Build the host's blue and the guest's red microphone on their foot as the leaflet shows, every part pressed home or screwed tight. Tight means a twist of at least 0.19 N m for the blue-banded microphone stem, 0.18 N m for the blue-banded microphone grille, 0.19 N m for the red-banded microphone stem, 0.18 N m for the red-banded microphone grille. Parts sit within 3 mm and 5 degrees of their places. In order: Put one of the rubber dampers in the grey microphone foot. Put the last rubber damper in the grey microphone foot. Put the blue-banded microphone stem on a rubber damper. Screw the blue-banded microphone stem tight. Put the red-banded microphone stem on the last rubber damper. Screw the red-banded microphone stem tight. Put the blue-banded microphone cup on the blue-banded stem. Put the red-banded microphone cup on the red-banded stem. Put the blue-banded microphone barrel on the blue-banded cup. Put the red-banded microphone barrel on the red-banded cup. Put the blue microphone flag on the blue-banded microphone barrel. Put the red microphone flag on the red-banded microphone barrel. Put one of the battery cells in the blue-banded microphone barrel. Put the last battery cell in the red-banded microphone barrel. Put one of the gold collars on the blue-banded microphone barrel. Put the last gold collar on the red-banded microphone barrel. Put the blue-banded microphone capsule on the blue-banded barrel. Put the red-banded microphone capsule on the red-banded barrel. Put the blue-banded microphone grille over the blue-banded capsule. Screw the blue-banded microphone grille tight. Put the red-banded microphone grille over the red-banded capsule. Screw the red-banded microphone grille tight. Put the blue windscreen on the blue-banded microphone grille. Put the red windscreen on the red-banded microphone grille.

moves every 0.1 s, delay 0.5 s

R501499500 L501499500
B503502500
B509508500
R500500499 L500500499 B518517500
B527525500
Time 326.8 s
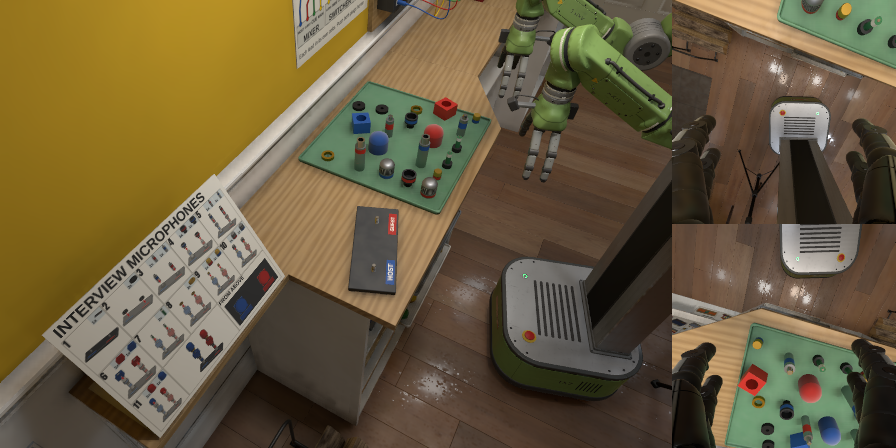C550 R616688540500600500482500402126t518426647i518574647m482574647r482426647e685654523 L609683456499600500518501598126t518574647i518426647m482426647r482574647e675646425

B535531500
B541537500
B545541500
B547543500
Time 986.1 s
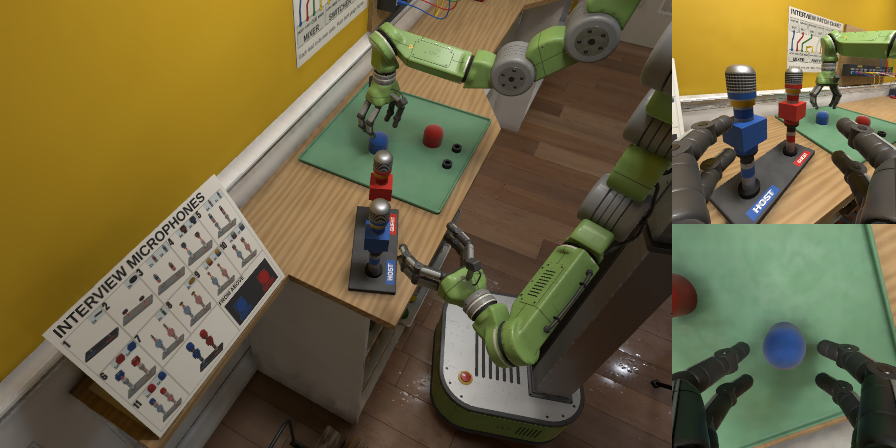C550 R528720523501600499421500439064t518460646i518540646m482540646r482459646e600656496 L546696398449499586586500551100t519558647i518442646m482442647r482558647e623662394

L498491481501498500500
L499493484500498500500
L499494488500498500500
L500495492
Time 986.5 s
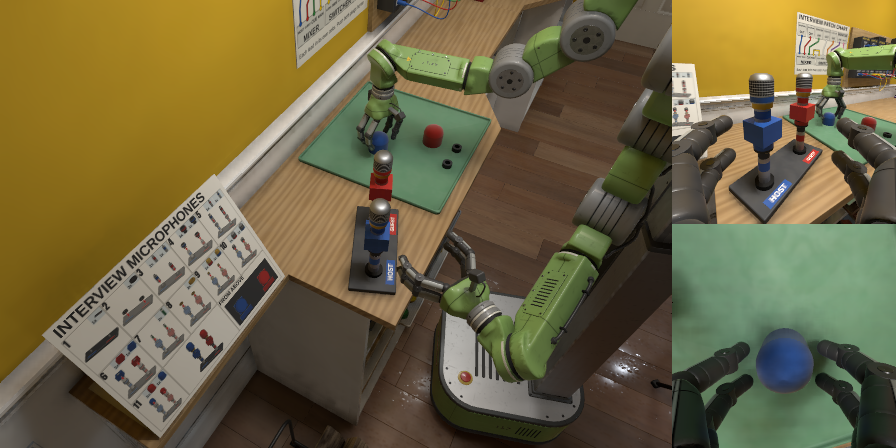C550 R528728523500600500420500439064t518460646i518540646m482540646r482459646e600657496 L544693390447499584584500553100t519558647i518442646m482442647r482558647e620662392

L500497496
hold
L501499500
hold
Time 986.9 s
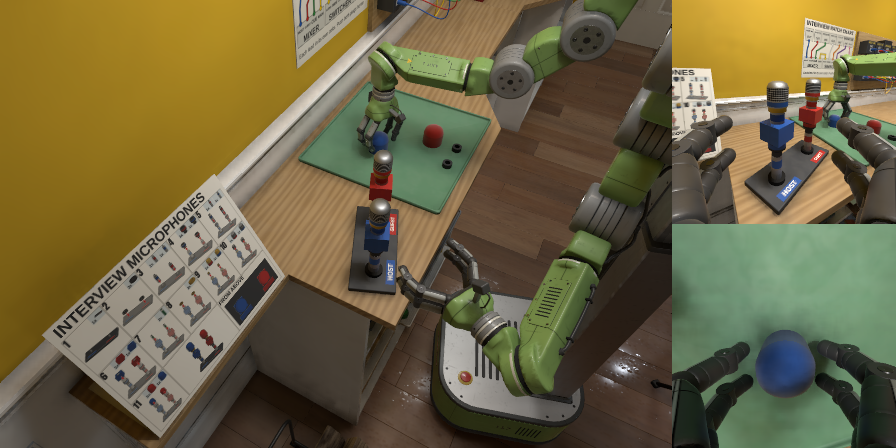C550 R529729523500600500420500439064t518460646i518540646m482540646r482459646e600657496 L543690383444499583583500556100t519558647i518442646m482442647r482558647e618662389

hold
R500500499
R500502499
R501504500
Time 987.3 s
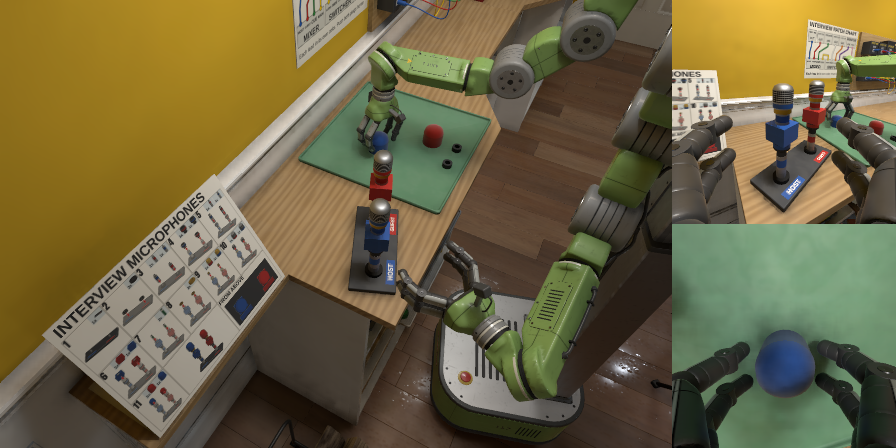C550 R529729523500600500420500439064t518460646i518540646m482540646r482459646e600657496 L543689381443499582582500557100t519558647i518442646m482442647r482558647e617662388

R501504500
R500503500
hold
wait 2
Rt500505500i500495500m500495500r500505500
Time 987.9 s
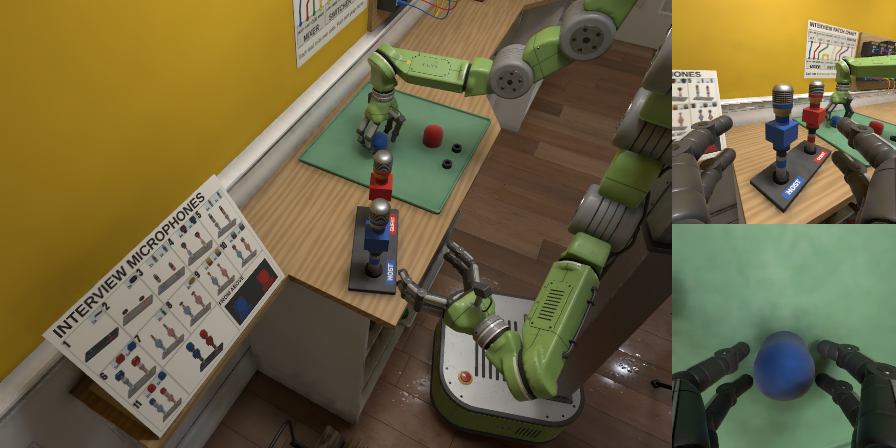C550 R529730523500600500420500439064t518460646i518540646m482540646r482459646e600657496 L543689381443499582582500557100t519558647i518442646m482442647r482558647e617662388

hold
Rt500505500r500505500
Rt500505500i500495500m500495500r500505500
Rt500505500i500495500m500495500r500505500
Rt500504500r500505500
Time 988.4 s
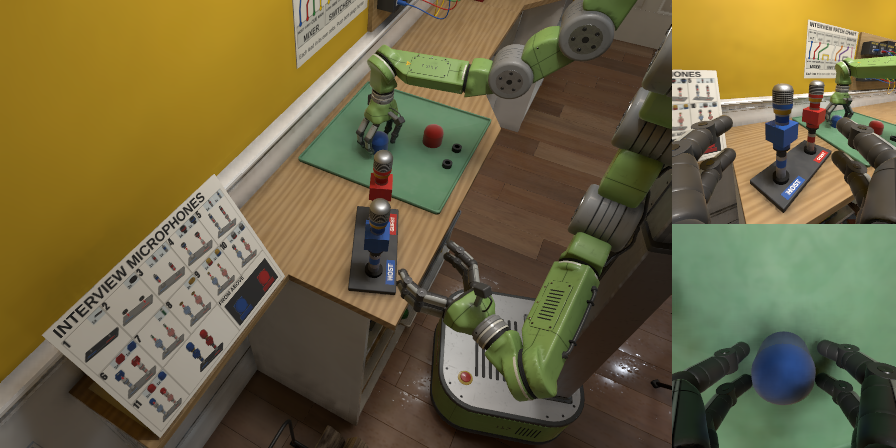C550 R528731523500600500420500439063t518461646i518539646m482539646r482460646e600657496 L543689381443499582582500557100t519558647i518442646m482442647r482558647e617662388

Rt500504500i500495500m500496500r500505500
Rt500504500i500495500m500495500r500505500
Rt500504500r500505500
Rt500501500i500499500m500499500r500501500
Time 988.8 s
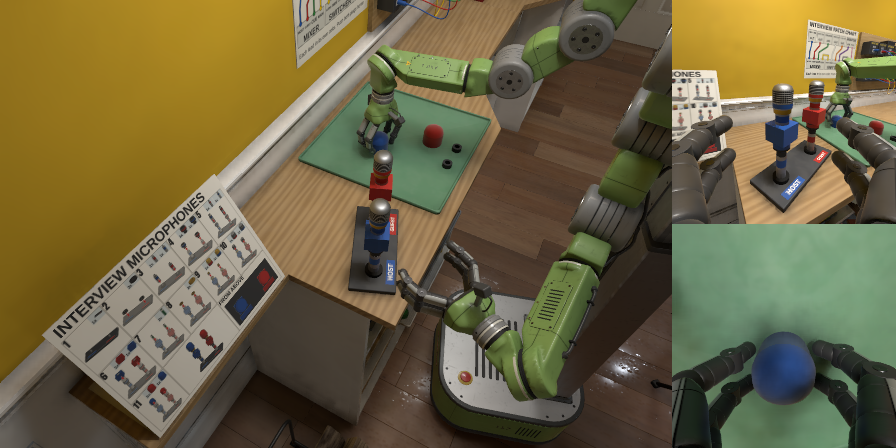C550 R528731523500600500420500439050t518468646i518533646m482533646r482466647e600657496 L543689381443499582582500557100t519558647i518442646m482442647r482558647e617662388

Rt500507498i500489497m500489497r500511497
Rt500514496i500479494m500479494r500521494
Rt500519494i500473491m500473491r500527491
hold
Rm500475492r500526491
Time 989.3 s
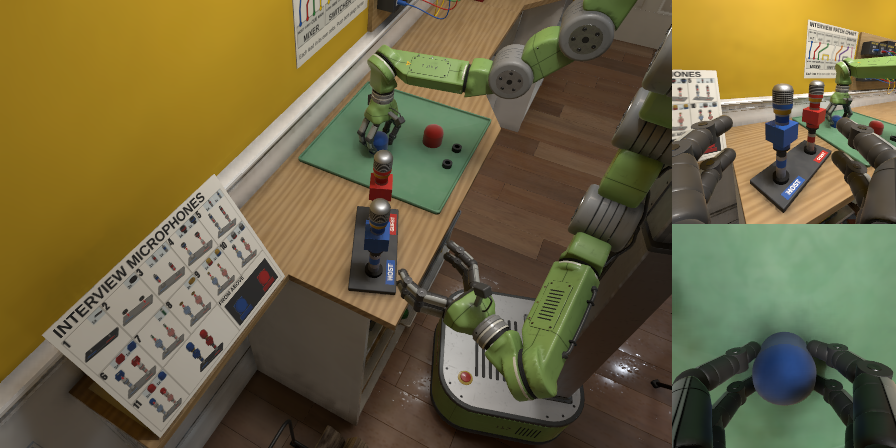C550 R528731523500600500420500439043t518471647i518530647m482530647r482471647e600657496 L543689381443499582582500557100t519558647i518442646m482442647r482558647e617662388

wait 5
R501497500e501506500 Le501506502
R501493500
R501487500
R500480500 L501499499
R501475497
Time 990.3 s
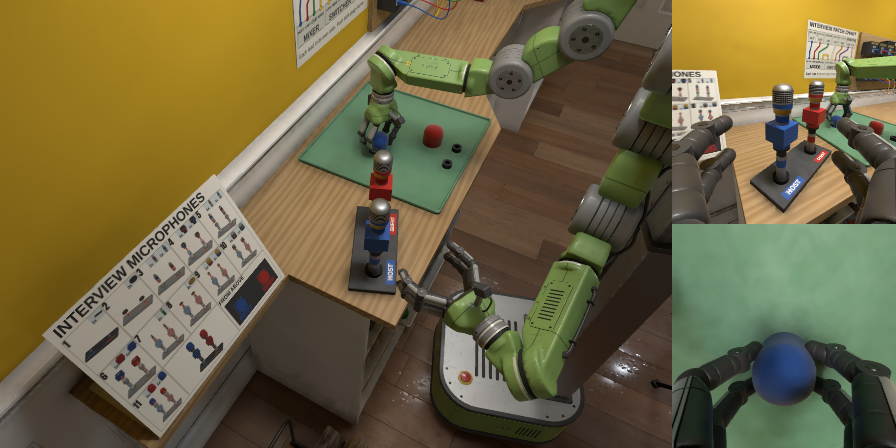C550 R528731523500600500420500439039t519473646i518528646m482528646r482472646e600657496 L543689381443499582582500557100t519558647i518442646m482442647r482558647e617662388

R501470493
R500467483
R500465473
R500464468
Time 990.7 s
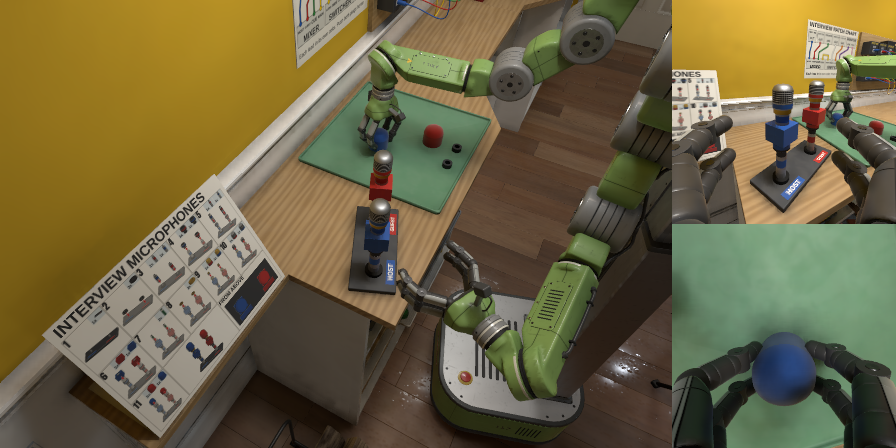C550 R528726523500600500420500439039t519473646i518528646m482528646r482472646e601658496 L543689381443499582582500557100t519558647i518442646m482442647r482558647e618663389

R501464467
R501463466
R500463465
R500462465
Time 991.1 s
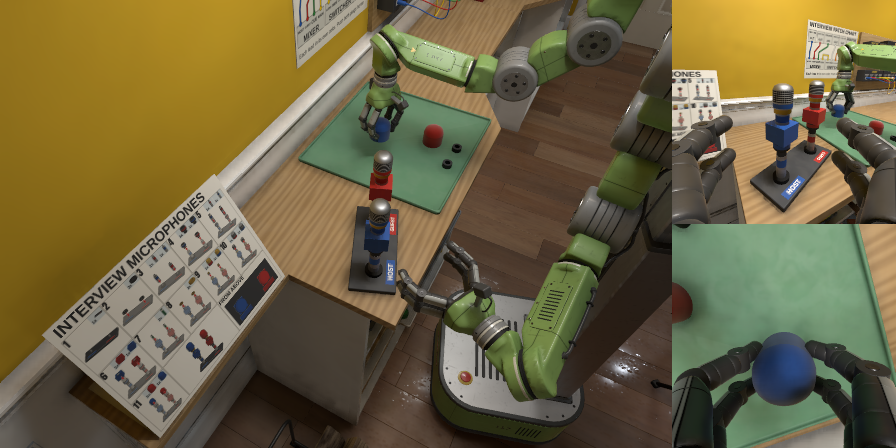C550 R528712516499600500420500439039t519473646i518528646m482528646r482472646e602657493 L543689381443499582582500557100t519558647i518442646m482442647r482558647e618663389

R500462465e495479490 Le500501500
R500462466
R500463466
R500464466
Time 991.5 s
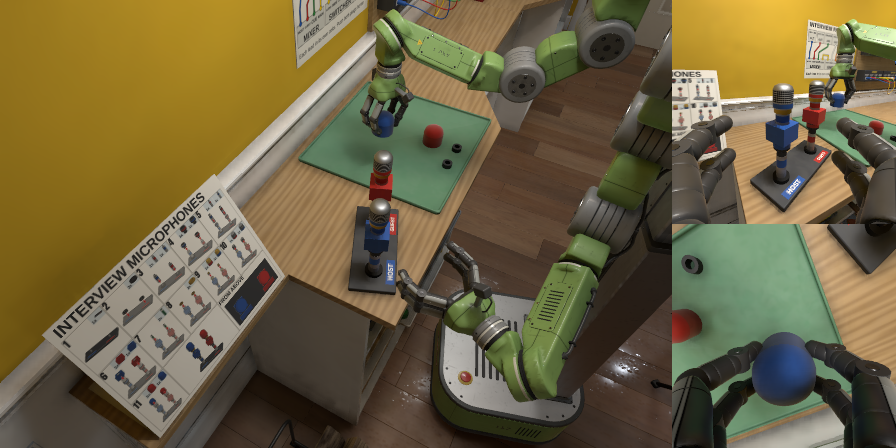C550 R528696502499600500420500439039t519473646i518528646m482528646r482472646e603653489 L543689381443499582582500557100t519558647i518442646m482442647r482558647e618663389

R500464466
R500467463
R499474459
R498483455
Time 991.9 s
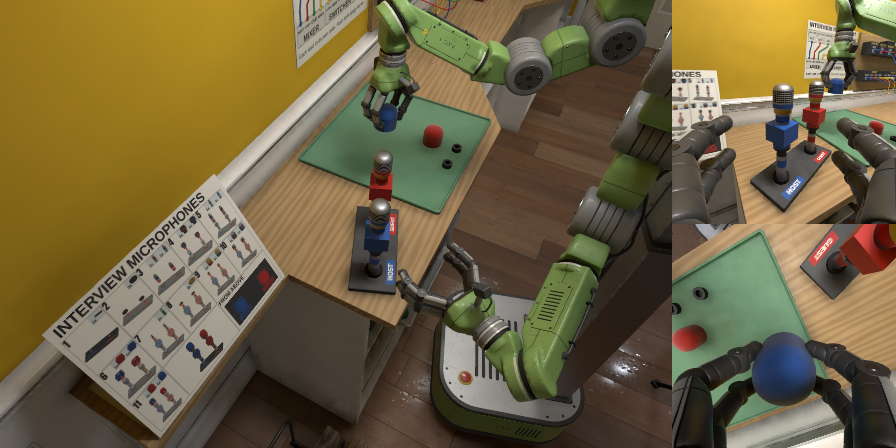C550 R528680487499600500420500439039t519473646i518527646m482528646r482472646e601645485 L543689381443499582582500557100t519558647i518442646m482442647r482558647e618664389

R496490453
R496496451
R495498451
R495499452
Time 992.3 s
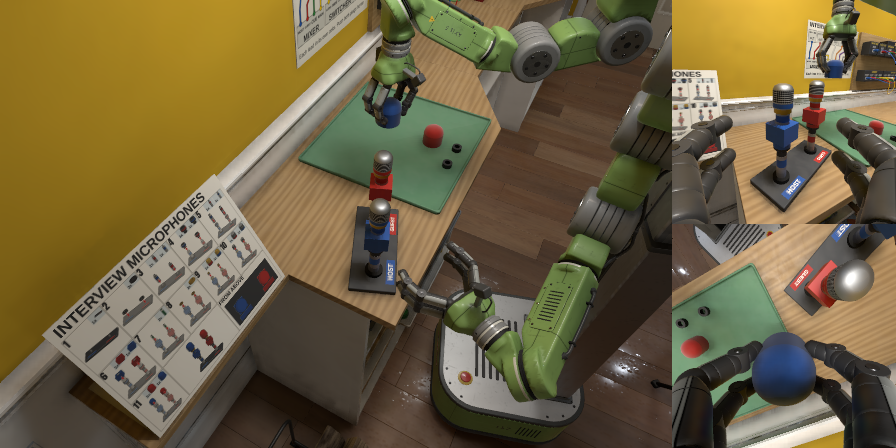C550 R528667471500600500420500439039t519473646i518527646m482527646r482472646e599633479 L543689381443499582582500557100t519558647i518442646m482442647r482558647e618664389

R495499451
R495499452
R495499452
R496499454
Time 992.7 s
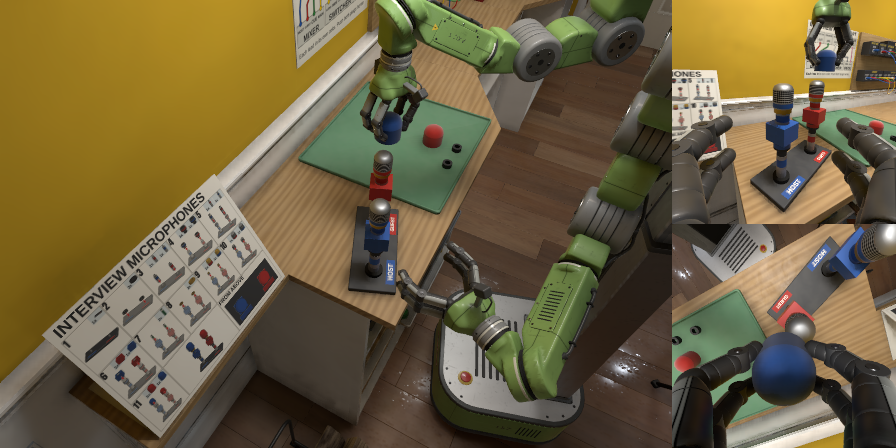C550 R525664450501600501420501439038t519473646i518527646m482527646r482472646e594630471 L543689381443499582582500557100t519558647i518442646m482442647r482558647e618664389

R496500457
R496503464
R498506472
R499511485
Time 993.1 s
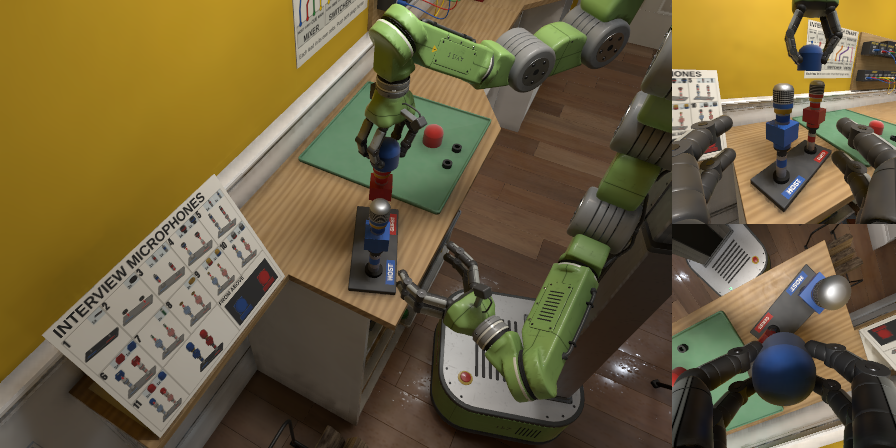C550 R523664428501600501420501439038t519473646i518527646m482527646r482472646e587630460 L543689381443499582582500557100t519558647i518442646m482442647r482558647e618664389

R500514496
R501511501
R502506501
hold
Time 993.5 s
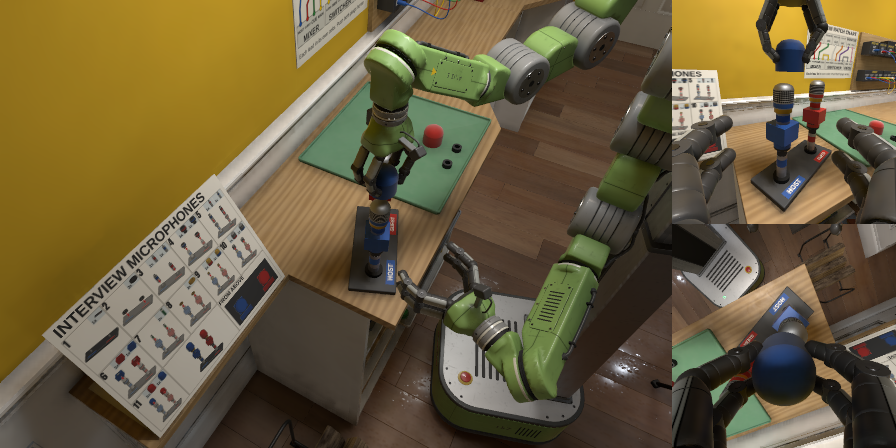C550 R521666412501600501420501439038t519473646i518527646m482527646r482472646e582630451 L543689380443499582582499557100t519558647i518442646m482442647r482558647e618664389

R501500501
Ri501475492m501476492r501526491
Ri501475492m501476492r501526491
Rt499517494i501475492m501476492r501526491
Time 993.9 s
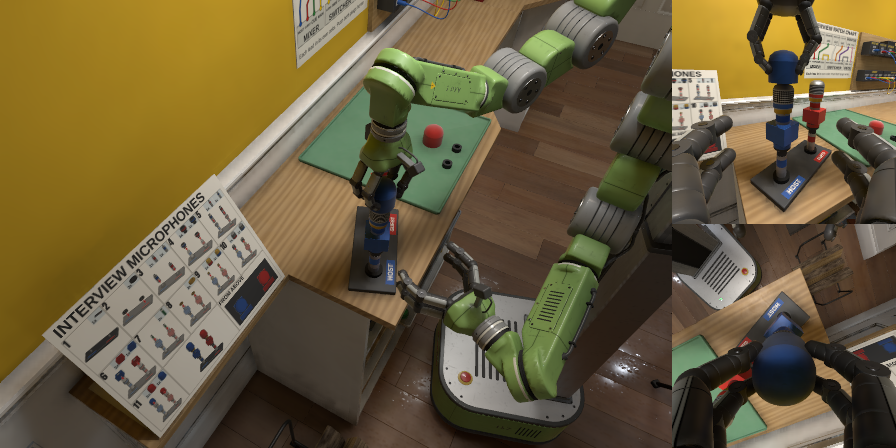C550 R521671410500600500420500439038t519473646i518527646m482527646r482472646e582633450 L543689381443499582582500557100t519558647i518442646m482442647r482558647e618664389

Ri501475492m501476492r501526491
Ri501475492m501476492r501526491
R502499502i501475492m501476492r501526491
Ri501475492m501476492r501526491
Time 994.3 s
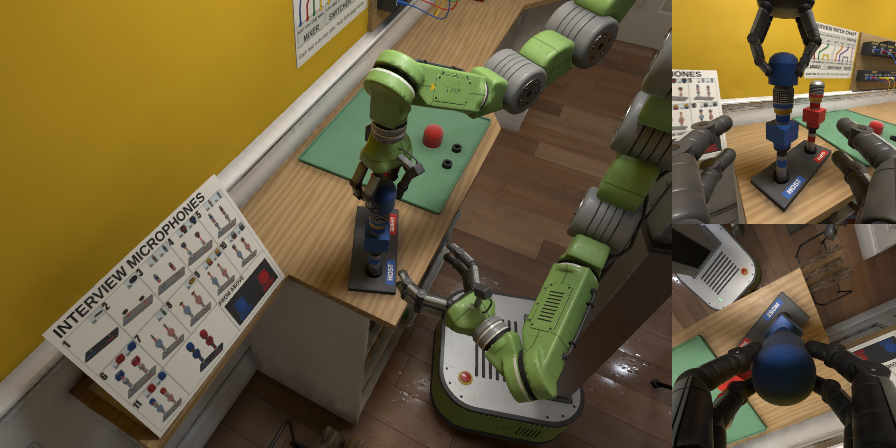C550 R521671410500600500420500439038t519473646i518527646m482527646r482473646e582634450 L543689381443499582582499557100t519558647i518442646m482442647r482558647e618664389

Ri501475492m501476492r501526491
Ri502475492m502476492r502526491
Ri502475492m502476492r502526491
Ri502475492m502476492r502526491
R501501501i502475492m502476492r502526491
R501502501i502475492m502476492r502526491
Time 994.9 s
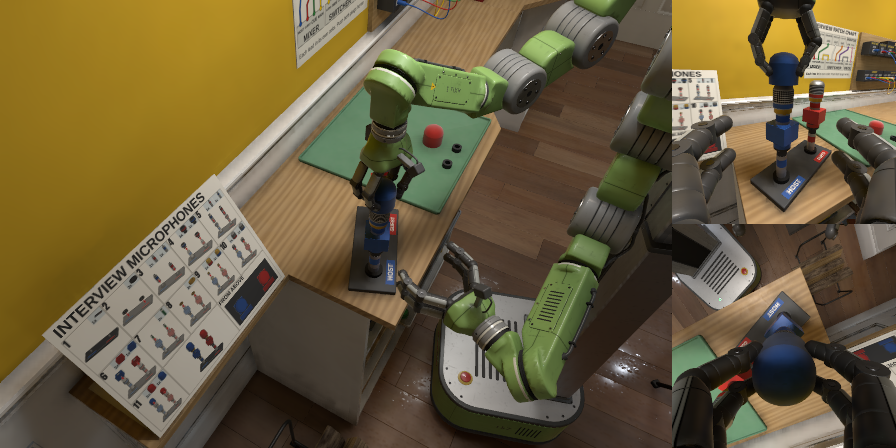C550 R521671410500600500420500439038t519473646i518527646m482527646r482473646e583634450 L543689381443499582582500557100t519558647i518442646m482442647r482558647e618664389

R502503501i502475492m502476492r502526491
R502503501i502475492m502476492r502526491e501498501 Le500501499
R502503501i502475492m502476492r502526491
R501503501i502475492m502476492r502526491
R501503501i502475492m502476492r502526491
R501503501i502475492m502476492r502526491
R501503501i502475492m502476492r502526491
